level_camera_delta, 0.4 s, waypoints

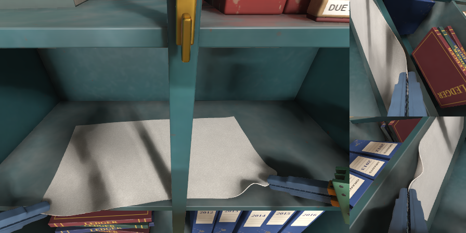R 205 327 203, -59 57 57, -42 -82 39, 2. L -247 333 151, 49 58 65, -35 81 -47, 2. Head 0 38. Camera 351, 0 61 79, 100 0 0

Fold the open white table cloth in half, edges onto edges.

R498494503500500500498 L498500501496500502498
